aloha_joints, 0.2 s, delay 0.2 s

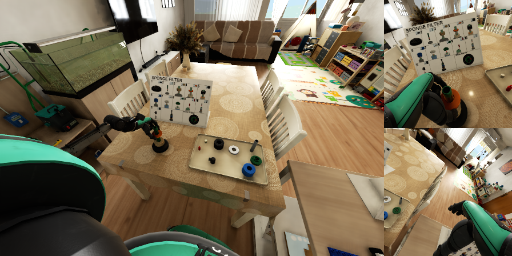R joints 8 111 18 112 101 -69 29, 444 -352 476, 0 0 -100, 100 0 0, 96, tips 15 -12 123, 21 106 124, 4 106 125, -13 107 122, -28 104 102. L joints -20 57 13 106 62 -42 30, 449 397 116, 14 -40 -91, -95 -30 -1, 32, tips 15 -15 124, 15 -79 125, 6 -45 63, -10 -43 56, -22 -41 51. Torso joints 315. Base. Head 23 42. Camera 102 33 614, 64 29 -71, 39 -92 -2
[-0.353, 0.987, 0.229, 1.855, 1.077, -0.738, 0.526, 0.34, 0.015, -0.015, 0.124, 0.015, -0.079, 0.125, 0.006, -0.045, 0.063, -0.010, -0.043, 0.056, -0.022, -0.041, 0.051, 0.145, 1.932, 0.306, 1.961, 1.758, -1.200, 0.507, 1.00, 0.015, -0.012, 0.123, 0.021, 0.106, 0.124, 0.004, 0.106, 0.125, -0.013, 0.107, 0.122, -0.028, 0.104, 0.102, 0.315, 0.000, 0.000, 0.000, 0.401, 0.733]

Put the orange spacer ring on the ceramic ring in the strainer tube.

[-0.303, 0.933, 0.120, 1.756, 1.056, -0.651, 0.459, 0.18, 0.016, -0.024, 0.123, 0.015, -0.071, 0.125, 0.006, -0.045, 0.063, -0.011, -0.043, 0.056, -0.021, -0.041, 0.051, 0.146, 1.931, 0.306, 1.961, 1.758, -1.201, 0.507, 1.00, 0.015, -0.012, 0.123, 0.021, 0.106, 0.124, 0.004, 0.106, 0.125, -0.013, 0.107, 0.122, -0.028, 0.104, 0.102, 0.315, 0.000, 0.000, 0.000, 0.400, 0.733]
